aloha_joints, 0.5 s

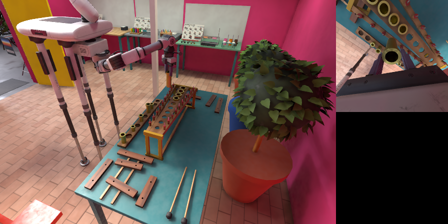R joints 39 110 -77 91 -69 101 1, 742 87 413, 0 0 -100, 82 -57 0, 46. Torso joints 661. Base. Camera 1175 -1061 933, -29 76 -58, 93 36 1
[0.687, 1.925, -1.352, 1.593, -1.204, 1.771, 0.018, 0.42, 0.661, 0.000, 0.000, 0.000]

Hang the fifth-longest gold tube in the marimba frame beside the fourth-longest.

[0.706, 1.864, -1.463, 1.411, -1.302, 1.721, -0.223, 0.30, 0.660, 0.000, 0.000, 0.000]
